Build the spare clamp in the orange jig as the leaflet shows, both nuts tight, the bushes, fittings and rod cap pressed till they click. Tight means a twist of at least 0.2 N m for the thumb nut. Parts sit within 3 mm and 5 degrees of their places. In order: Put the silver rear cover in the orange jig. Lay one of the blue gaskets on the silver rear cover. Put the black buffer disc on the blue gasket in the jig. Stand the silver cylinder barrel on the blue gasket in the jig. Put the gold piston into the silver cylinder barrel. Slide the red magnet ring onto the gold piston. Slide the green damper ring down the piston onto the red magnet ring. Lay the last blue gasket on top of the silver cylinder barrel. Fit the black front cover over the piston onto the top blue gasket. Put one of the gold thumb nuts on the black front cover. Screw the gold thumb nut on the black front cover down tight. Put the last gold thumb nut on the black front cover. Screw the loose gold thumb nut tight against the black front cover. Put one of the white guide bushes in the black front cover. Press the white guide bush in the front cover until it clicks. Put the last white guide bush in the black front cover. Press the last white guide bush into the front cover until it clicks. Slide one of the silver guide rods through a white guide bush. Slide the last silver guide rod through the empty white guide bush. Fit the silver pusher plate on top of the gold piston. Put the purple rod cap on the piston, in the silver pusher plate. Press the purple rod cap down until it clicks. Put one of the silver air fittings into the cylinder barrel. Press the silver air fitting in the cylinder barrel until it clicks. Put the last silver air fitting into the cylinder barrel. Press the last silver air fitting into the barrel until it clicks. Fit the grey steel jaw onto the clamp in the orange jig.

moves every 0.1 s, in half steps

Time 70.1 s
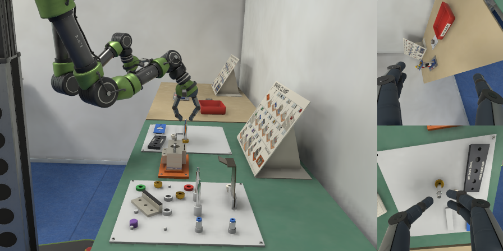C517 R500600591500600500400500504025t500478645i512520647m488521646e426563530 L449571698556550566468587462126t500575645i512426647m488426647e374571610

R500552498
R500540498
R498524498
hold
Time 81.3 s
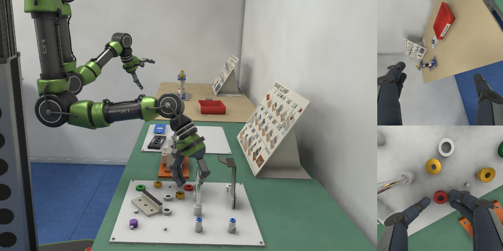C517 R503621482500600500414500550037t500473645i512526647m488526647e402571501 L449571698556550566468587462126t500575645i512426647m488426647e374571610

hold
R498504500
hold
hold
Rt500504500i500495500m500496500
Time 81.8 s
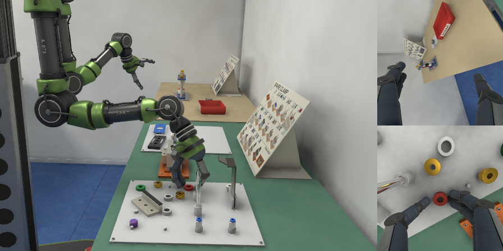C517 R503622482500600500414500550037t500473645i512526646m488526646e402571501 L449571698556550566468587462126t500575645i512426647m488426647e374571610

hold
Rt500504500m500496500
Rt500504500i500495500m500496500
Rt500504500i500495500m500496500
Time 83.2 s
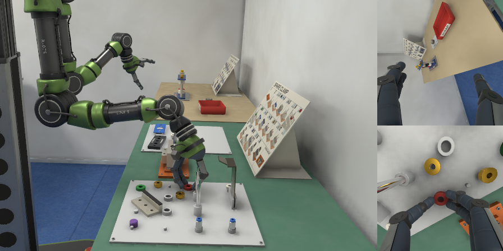C517 R503621482500600500414500550020t500481645i512518646m488518646e402571501 L449571698556550566468587462126t500575645i512426647m488426647e374571610

R493406518
R487388541
R481386564
R475398588
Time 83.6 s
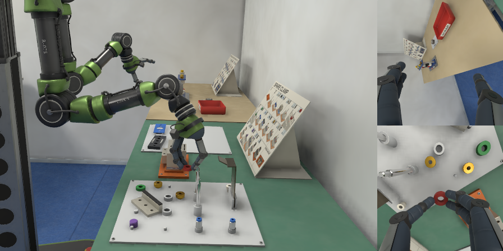C517 R501605487501600499414501550020t500481645i512518646m488518646e402571501 L449571697556550566468587462126t500575645i512426647m488426647e374571610

R471412607
R467426618
R466434626
R464444628
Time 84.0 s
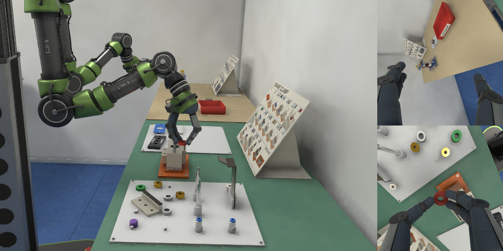C517 R497592505501600499414501550020t500481645i512518646m488518646e403571502 L449571698556550566468587462126t500575645i512426647m488426647e374571610

R463450631
R468470616
R475496588
R485512553
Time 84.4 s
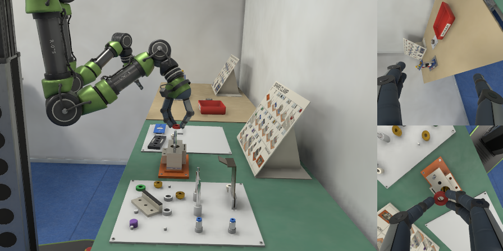C517 R492587524501600499414501550020t500481645i512518646m488518646e406571503 L449571698556550566468587462126t500575645i512426647m488426647e374571610

hold
R496508509
hold
hold
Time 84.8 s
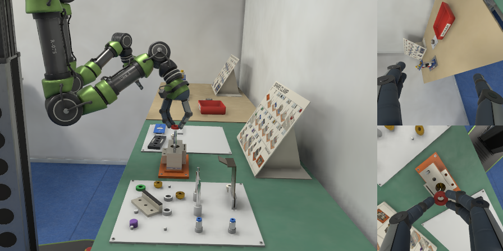C517 R491588527500600500414500551020t500481645i512518646m488518646e405571504 L449571698556550566468587462126t500575645i512426647m488426647e374571610

hold
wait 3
R500504498
R500508500
R500508500
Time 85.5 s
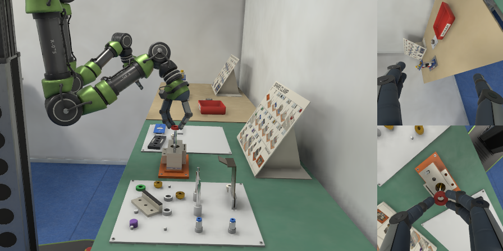C517 R491589527500600500414500550020t500481645i512518646m488518646e405571504 L449571698556550566468587462126t500575645i512426647m488426647e374571610

R500506500
R500508500
R498516498
R498526498
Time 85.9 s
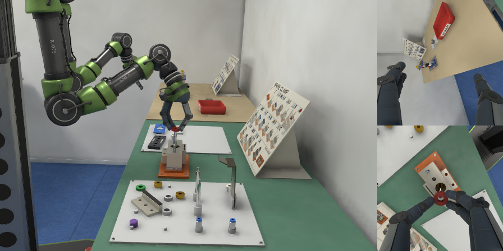C517 R491591527500600500414500550020t500481645i512518646m488518646e405571503 L449571698556550566468587462126t500575645i512426647m488426647e374571610

R498538498
R498544498
R498550498
R498554498
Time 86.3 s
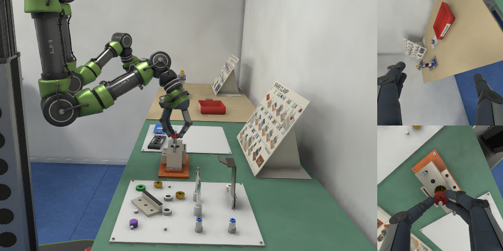C517 R491597527500600500414500550020t500481645i512518646m488518646e402571502 L449571698556550566468587462126t500575645i512426647m488426647e374571610

R498552500
R498538500
hold
hold
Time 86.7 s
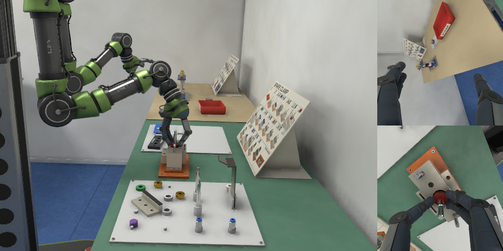C517 R491604528500600500414500550020t500481645i512518646m488518646e400571501 L449571698556550566468587462126t500575645i512426647m488426647e374571610

hold
hold
Rt500505499i500495499m500496499
R500498498t500502500i500498500m500499500
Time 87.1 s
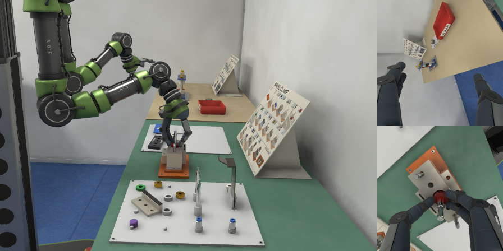C517 R491605528500600500414500550020t500480645i512518646m488518646e400571501 L449571698556550566468587462126t500575645i512426647m488426647e374571610

Rt500499500i500501500m500501500
Rt500498500i500502500m500502500
Rt500497500i500504500m500503500
Rt500496500i500504500m500504500
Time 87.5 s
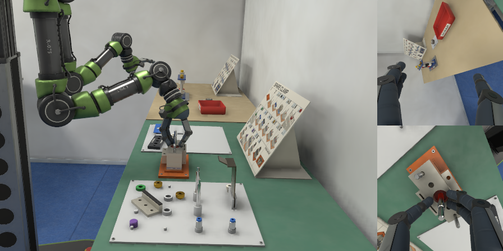C517 R491604527500600500414500550026t500478645i512521646m488520646e400571501 L449571698556550566468587462126t500575645i512426647m488426647e374571610

Ri500504500m500505500
Rt500497500i500503500
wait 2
Rt500499500i500501500m500501500
R498498498
R498494498
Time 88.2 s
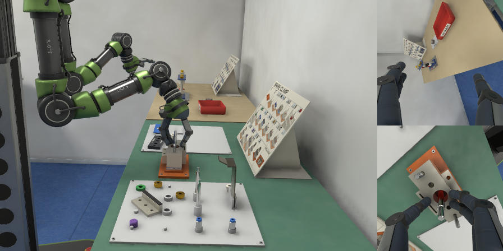C517 R491604527500600500414500550034t500474645i512525647m488525646e400571501 L449571698556550566468587462126t500575645i512426647m488426647e374571610

R498476498
R498456498
R500436500
R498428498
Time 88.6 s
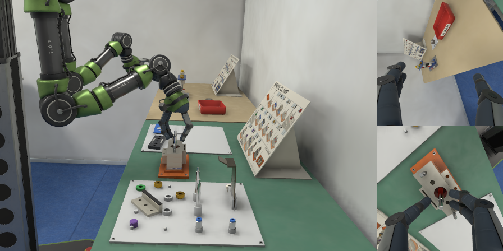C517 R491597527500600500414500550034t500474645i512525647m488525646e402571502 L449571698556550566468587462126t500575645i512426647m488426647e374571610

R498428500
R498438498
R498458498
hold
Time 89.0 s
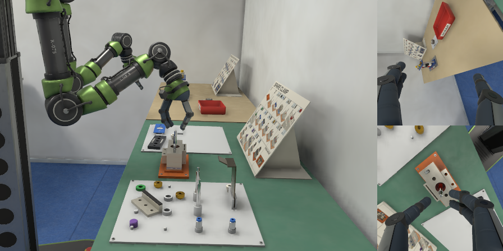C517 R491588527500600500414500550034t500474645i512525647m488525646e405571504 L449571698556550566468587462126t500575645i512426647m488426647e374571610

R498490498
hold
hold
hold
R490508479500514500500t500498500i500502500m500502500
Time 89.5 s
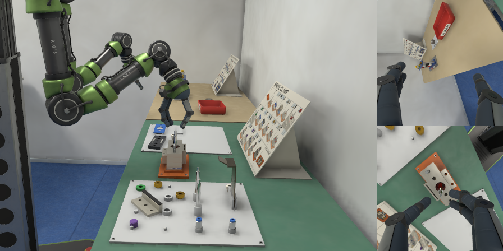C517 R491588527500600500414500550034t500474645i512525647m488525646e406571504 L449571698556550566468587462126t500575645i512426647m488426647e374571610

R478518459500530500500
R465532429500548500500i500501500
R455540411500562500500
R447548398500570500500
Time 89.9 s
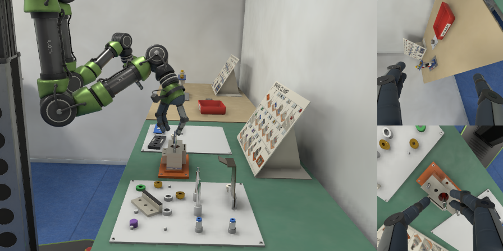C517 R487592519500600500427500568038t500472645i512527647m488527646e400571501 L449571698556550566468587462126t500575645i512426647m488426647e374571610

R444550392500574500500
R443550390500576500500
R444550392500576500500
R444550392498576500500
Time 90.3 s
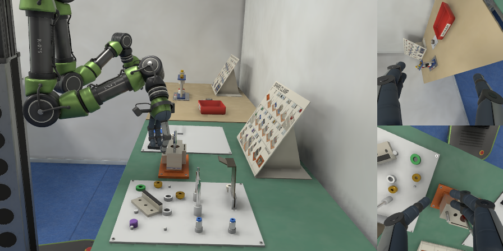C517 R478600501500600501461499592038t500472645i512527647m488527646e391570499 L449571698556550566468587462126t500575645i512426647m488426647e374571610

R444554392498576500500
R446558396498572500500
R450560405498566500500
R463560432498548500500
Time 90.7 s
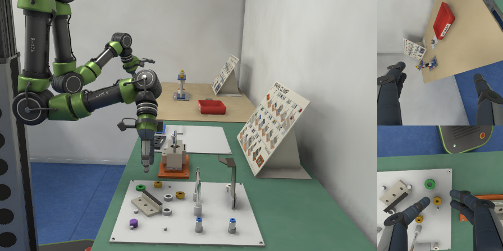C517 R471608486500600501496499600038t500472645i512527647m488527646e385570501 L449571698556550566468587462126t500575645i512426647m488426647e374571610

R478554457498530500500
R489538482
R495520493
hold
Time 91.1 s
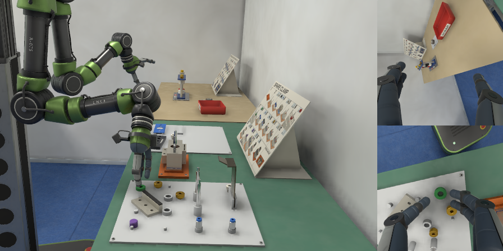C517 R467616479500600500514500599038t500472645i512527647m488527646e384569502 L449571698556550566468587462126t500575645i512426647m488426647e374571610

hold
hold
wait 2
R498514500
R496526501
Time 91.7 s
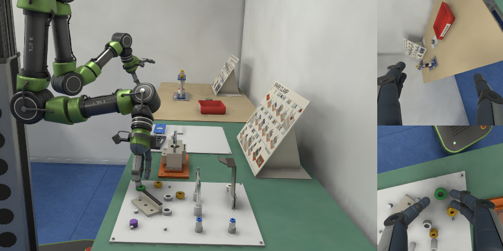C517 R467617479500600500514500599038t500472645i512527647m488527646e384569502 L449571698556550566468587462126t500575645i512426647m488426647e374571610

R496534501
R496530501
R498522500
hold
